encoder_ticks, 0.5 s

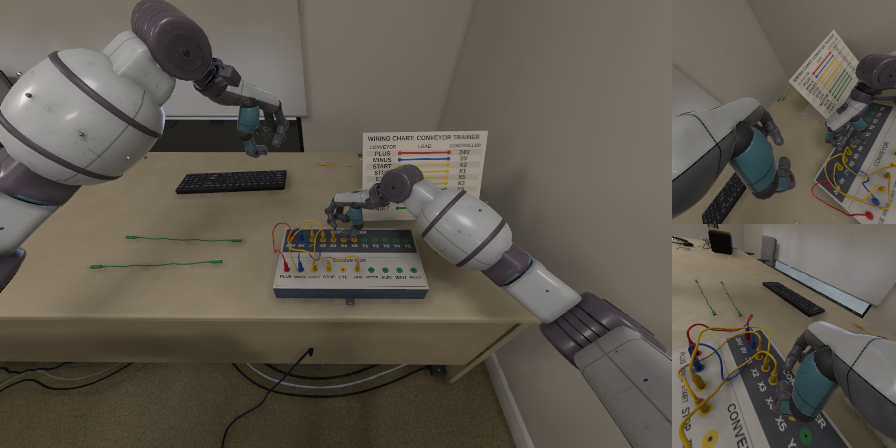R joints 74 32 -49 96 69 -64 10, 741 -9 78, -22 28 -93, 76 65 1, 10, tips 25 36 134, 27 77 136, 9 55 83. L joints 95 45 -46 108 67 -85 23, 755 154 342, -2 -4 -100, -88 48 0, 12, tips 24 -35 133, 26 -81 136, 9 -54 93. Torso joints 415. Base. Head 0 45. Camera 225 -1 629, 71 0 -71, 0 -100 0
2885,2417,1494,3137,2828,1320,2158,10,25,36,134,27,77,136,9,55,83,3123,2556,1526,3278,2811,1081,2315,12,24,-35,133,26,-81,136,9,-54,93,415,0,0,2048,2047,2561

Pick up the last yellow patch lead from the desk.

2952,2436,1531,3140,2884,1244,2162,13,24,35,134,26,81,136,9,54,92,3144,2544,1519,3278,2796,1061,2322,12,24,-35,133,26,-82,135,9,-54,93,415,0,0,2048,2048,2561
